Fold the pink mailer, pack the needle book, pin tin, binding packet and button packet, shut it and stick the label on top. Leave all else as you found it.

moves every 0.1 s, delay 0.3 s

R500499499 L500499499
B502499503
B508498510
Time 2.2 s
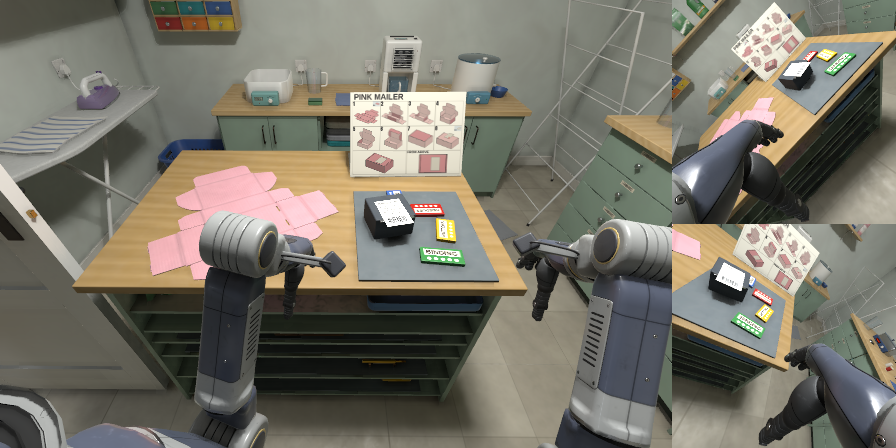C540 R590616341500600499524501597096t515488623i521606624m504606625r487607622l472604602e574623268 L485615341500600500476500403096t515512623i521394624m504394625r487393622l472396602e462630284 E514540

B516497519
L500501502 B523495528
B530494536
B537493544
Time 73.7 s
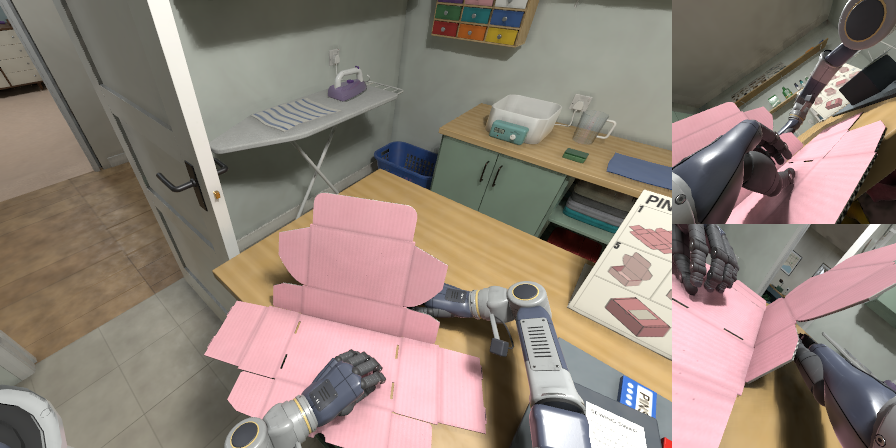C540 R550663355465592516416461538029t554604575i527643596m504653602r483645598l460623585e572624268 L520654315566562544449579466012t515466624i521439625m504439625r488439621l473437609e444628217 E514540

R515498491498502496500
R516498490498502496500
R516498490498502497500t498501500
R516498491498502497500t496501500
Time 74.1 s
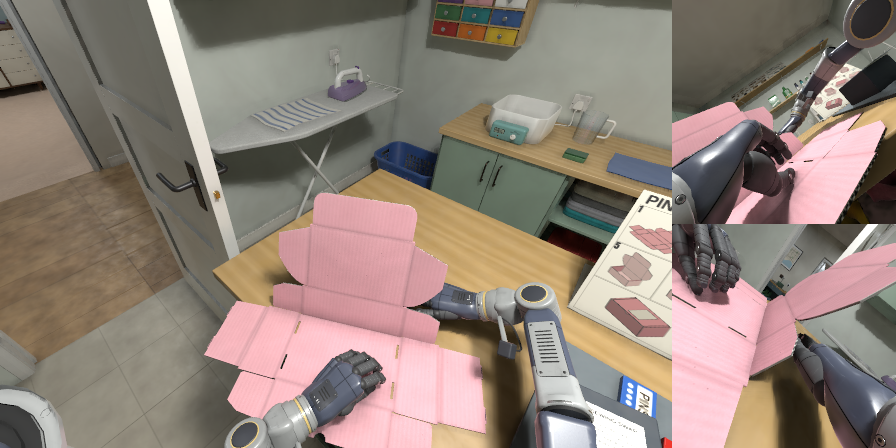C540 R556662352470594515416466542030t556604574i527643596m504653602r483645598l460623585e574626265 L520654315566562544449579466012t515466624i521439625m504439625r488439621l473437609e444628217 E514540

R516498491498502496500
R516498491498502496500t500500499
R516498491498502496500t503499500 Lt499525502
R516498491498502496500t504499500
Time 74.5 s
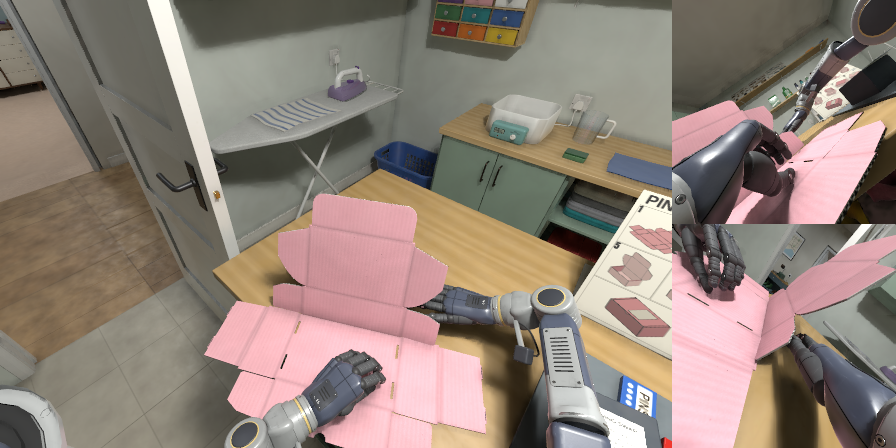C540 R563662349474596513415471545029t553605575i527643596m504653602r483645598l460623585e575627262 L520654315566562544449579466012t515466624i521439625m504439625r488439621l473437609e444628217 E514540

R516498491498502496500t501500500
R515498490498502496500t502499500
R510499490498503497500
R504501489498503498500t501500500
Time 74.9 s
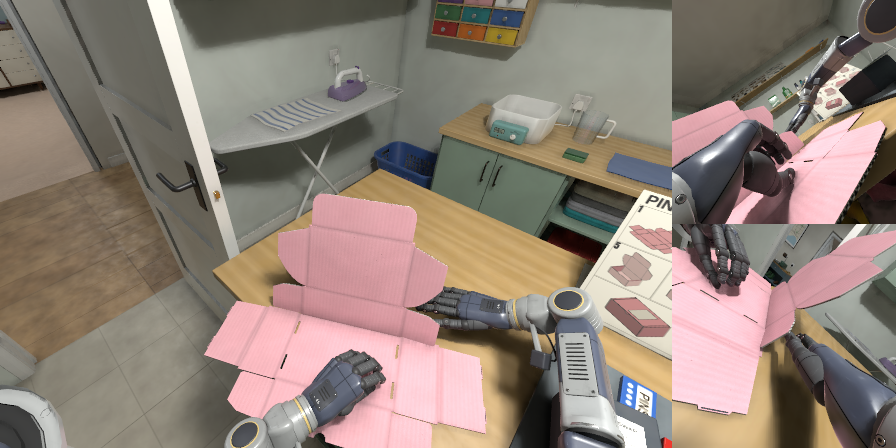C540 R570661345481598511416478549029t555604574i527643596m504653602r483645598l460623585e576628260 L520654315566562544449579466012t515466624i521439625m504439625r488439621l473437609e444628217 E514540

R497503487499503498500
R491503485499503498500 Lt499524503
R489501484499504499500
R491500484500504500500
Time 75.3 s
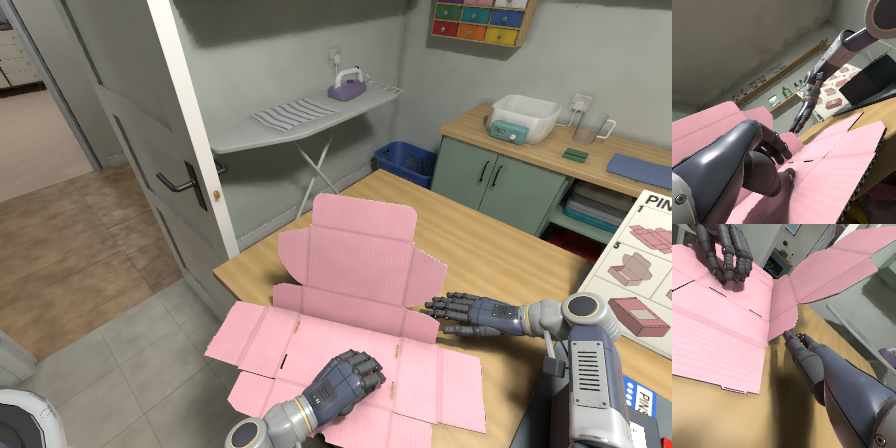C540 R574661340485598509417483553030t556604574i527643596m504653602r483645598l460623585e575630255 L520654315566562544449579466012t515466624i521439625m504439625r488439621l473437609e444628217 E514540

R493498483500504500500i500499501
R494497482499503500500
R494497482500503500500i500499501
R493497482500504500500i501500500
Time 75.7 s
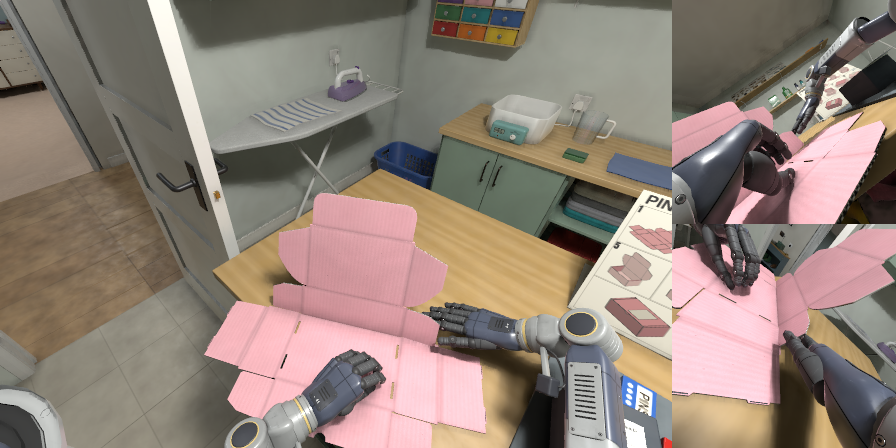C540 R570661333487599510420484558029t556604574i527643596m504653602r483645598l460623585e570634248 L520654315566561544449579466012t515466624i521439625m504439625r488439621l473437609e444628217 E514540

R492496483500504500500i501501500
R490496484500504500500
R488497485500505500500 Lt499525502
R486497487500506500500i501499501
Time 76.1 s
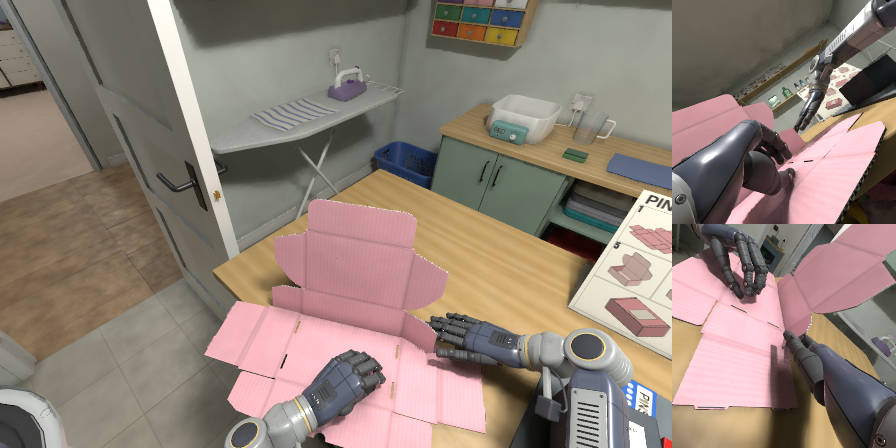C540 R567660324488599510424484563029t556604574i526643597m504653602r483645598l460623585e565637240 L520654315566561544449579466012t515466624i521439625m504439625r488439621l473437609e444628217 E514540

R484497489500506500500i502498502
R482496492500506500500
R481495494500506500500i503501499
R481495495500506500500i503501498
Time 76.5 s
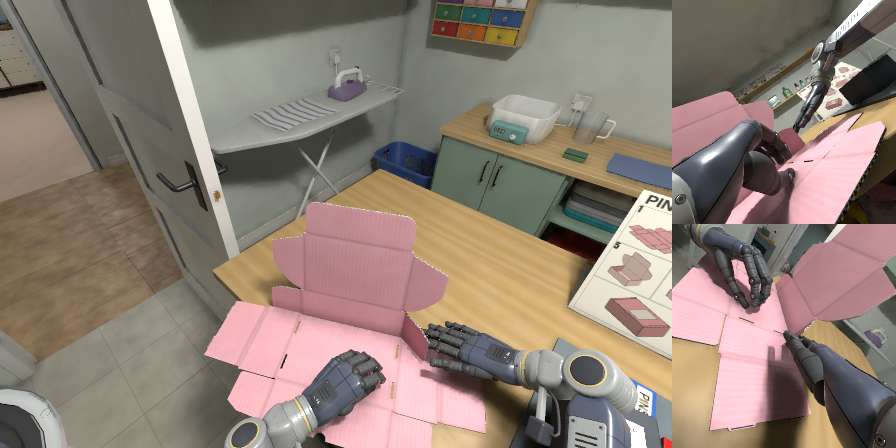C540 R562658319489599511430484570029t556604574i525643598m504653602r483645598l460623585e558638231 L520654315566561544449579466012t515466624i521439625m504439625r488439621l473437609e444628217 E514540

R482495494500505500500i503503496
R482496493500504500500i503503495
R482496493500503500500i502503497
R482496494500503500500
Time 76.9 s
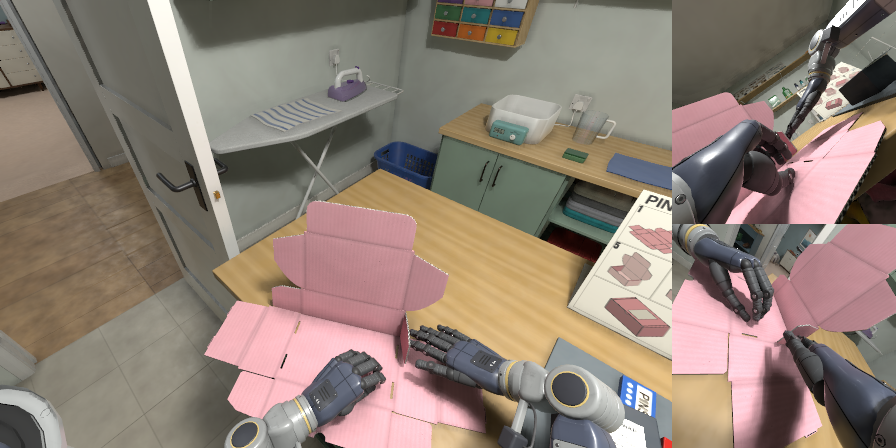C540 R554656316490599512437485576028t556604574i526642599m504653602r483645598l460623585e554638225 L520654315566561544449579466012t514466624i521439625m504439625r488439621l473437609e444628217 E514540

R483496497500504500500
R483498500500504500500i499499501
R483500505500504500500i498499501m502501499
R484501509500505500500i498499501
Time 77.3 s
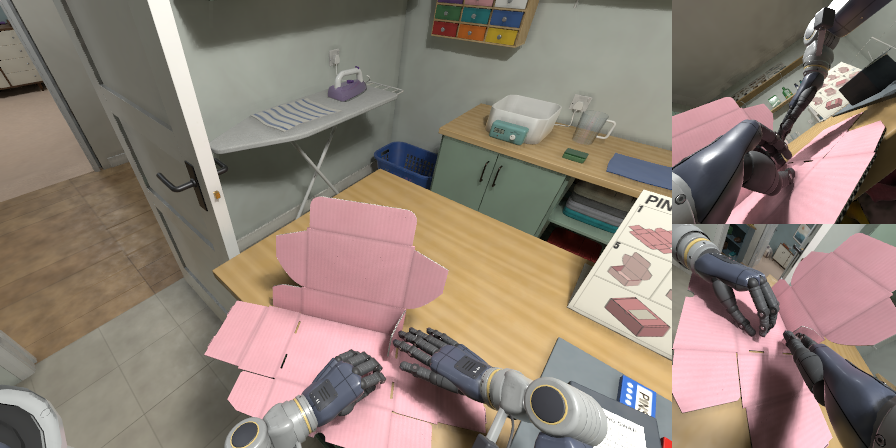C540 R546655313491599512442485580030t556604574i529645595m503653603r483645598l460623585e551638219 L520654315566561544449579466012t514466624i521439625m504439625r488439621l473437609e444628217 E514540

R486502512500506500500m502501499 Lt500525501
R487504511500505500500m501501498
R490504509500505500500m501501498 L500509500
R493503506500504500500
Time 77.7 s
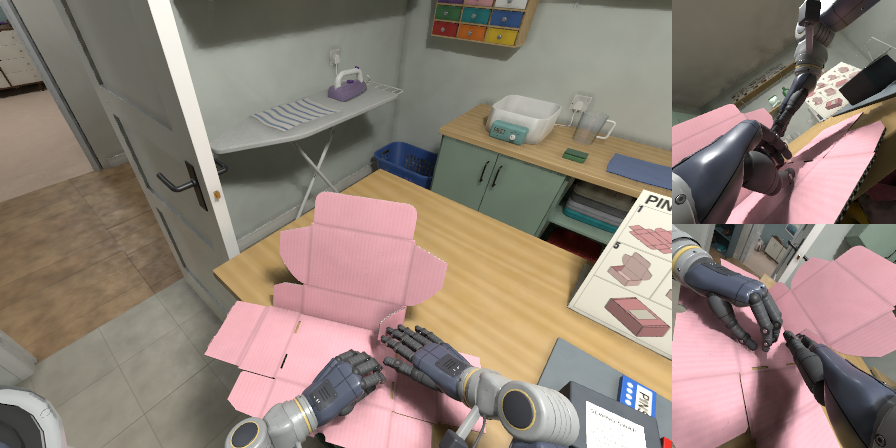C540 R539654316492599513448485584030t556604574i527644597m504654602r483645598l460623585e553638219 L520654315566561544449579466012t514466624i521439625m504439625r488439621l473437609e444628217 E514540

R496501503m501500500 Lt500525503
hold
Rm500499501 Lt500524503
Rm500499501
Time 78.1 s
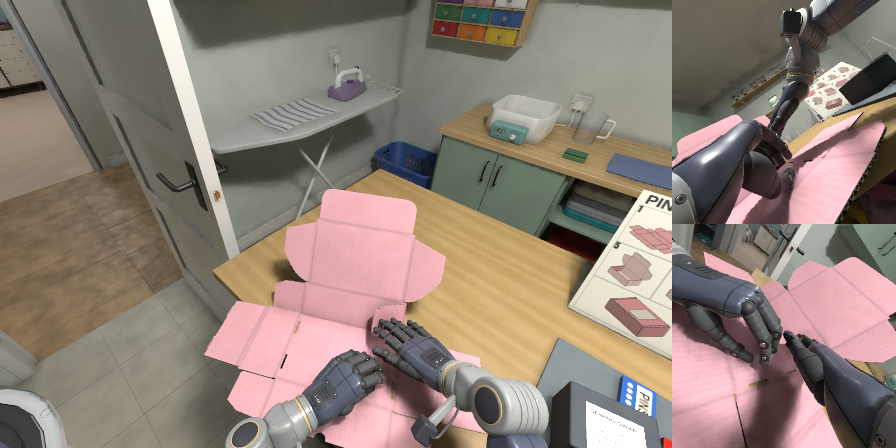C540 R535656319492599513454485588030t556604574i527644597m505654600r483645598l460623585e553638220 L520654315566561544449579466012t515466623i521439625m504439625r488439621l473437609e444628217 E514540

Lt500524504
Rm500499502
hold
Rm499499501
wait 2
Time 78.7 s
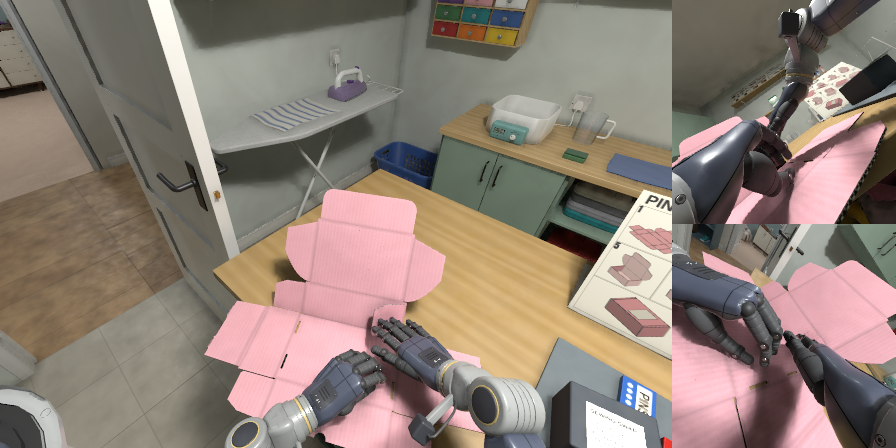C540 R535656319493599514454484587030t556604574i527644597m505654602r483645598l460623585e554638220 L520654315566561544449579466012t515466624i521439625m504439625r488439621l473437609e444628217 E514540

hold
R500501501
R501502502
Rm499499501
hold
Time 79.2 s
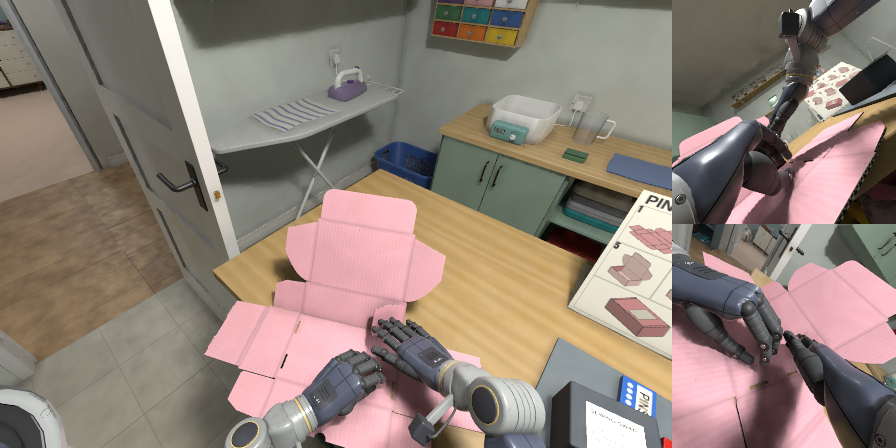C540 R535656319493599514454484587029t556604574i527644597m505653602r483645598l460623585e554638220 L520654315566561544449579466012t515466624i521439625m504439625r488439621l473437609e444628217 E514540

hold
R504498497500499500500m500499501
R508497493500497500500
R511496489500495500500m500500501
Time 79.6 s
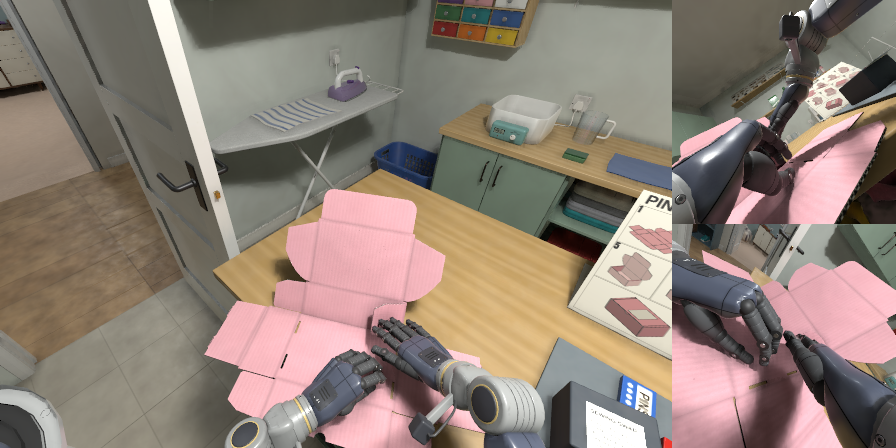C540 R535656320493599514454484587029t556604574i527644597m504653602r483645598l460623585e554638220 L520654315566561544449579466012t515466624i521439625m504439625r488439621l473437609e444628217 E514540

R514495486500493500500m500501500 Lt500525502
R517497486499492500500
R520499488499493500500
R522500490500494500500m500500499
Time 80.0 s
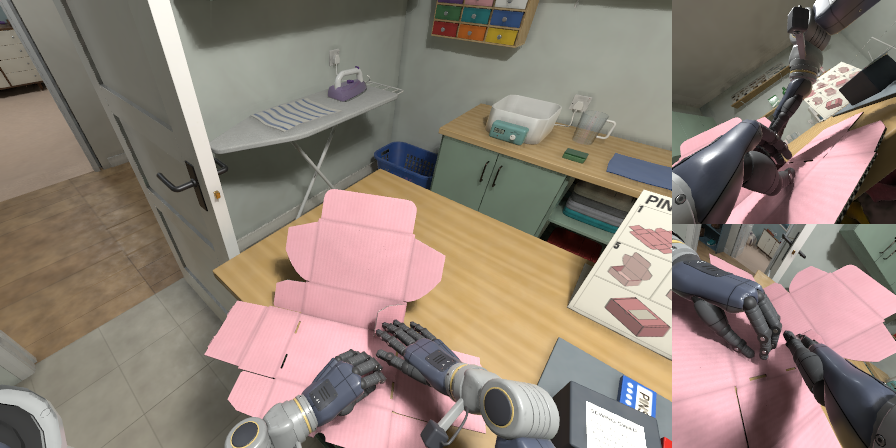C540 R539654316492599514449484584029t556604574i527644597m504653603r483645598l460623585e552637218 L520654315566561544449579466012t515466624i521439625m504439625r488439621l473437609e444628217 E514540

R523502492500494500500m500501499 L500508500t500514502r500501500l500501500
R523502496499494500500m500500499 L499501499t500501500i500502499m500501499
R522500500499494500500 L497493499t501493498i500505499m500503499r500502500l500502500
R516492499499494499500 L491484502500501500500t502483494i499509497m500505498r500502500
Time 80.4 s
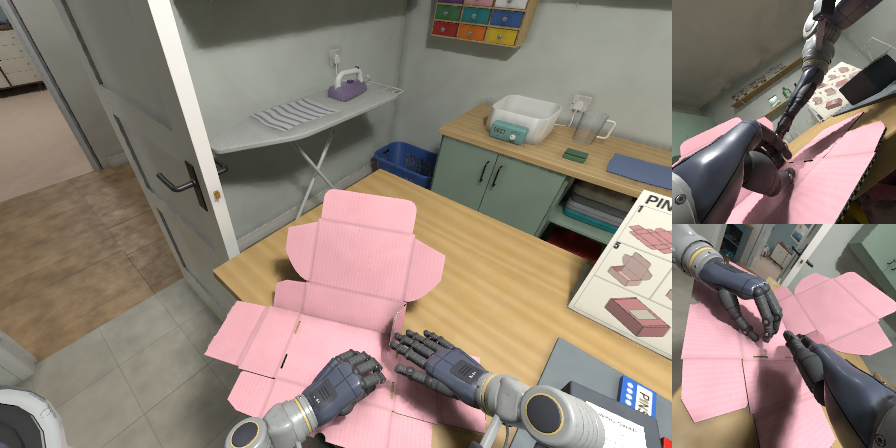C540 R548654311490599513440484579029t556604574i527644597m504653603r483645598l460623585e551637219 L520654315566561544449579466012t515466624i521439625m504439625r488439621l473437609e444628217 E514540

R510484496498495498500 L483481506500502500500t503474489i499512495m500507497
R505479495498496498500 L473487511500503500500t502481492i499510496
R503477495498496498500 L466494515500504500500t499510504i500496502m500497502
R502476495498496498500 L464498518500504500500t500506503i500500501m500497502
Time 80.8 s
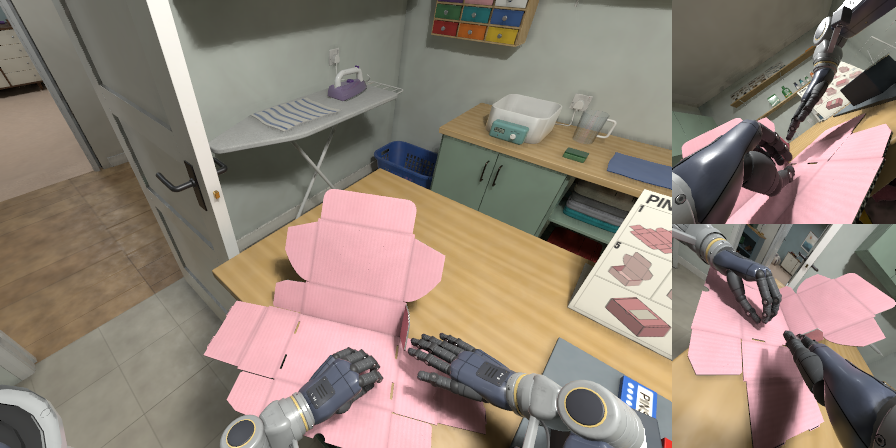C540 R556652309490599511433485573029t556604574i527644597m504653602r483645598l460623585e554638225 L516650316565562543448578466000t516456621i521445623m504443624r488441621l473439609e443628216 E514540

R501477495498496498500 L464499519500503500500t500511504i501498501m500497502
R497480499498496498500 L463498519500503500500m500499501
R491484504498496498500 L463498518500504500500m500498501r500501500l500501500
R486487509498496498500 L464498518500504500500t500497500i500501500m500499500
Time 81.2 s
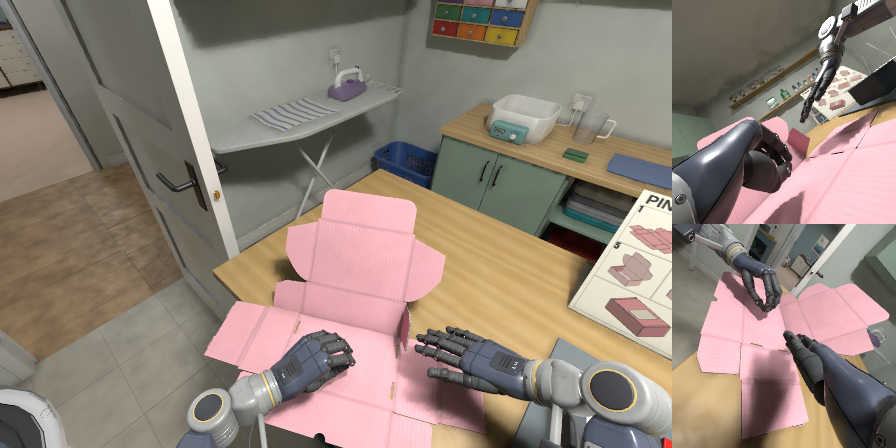C540 R558642307492599508428489569029t556604574i527644597m504653602r483645598l460623585e559638232 L502647323567562539446578468001t515459622i520443625m504443624r488441621l473439609e446632223 E514540

R482490512498495498500 L463499519500504500500t500501500i500499500
R481491514499495499500 L463499519500504500500t500497500i500501500m500501500
R481491514499496499500e511495519 L464498519500504501500t500502501
R481491513499496498500 L464498518500504501500t500497499
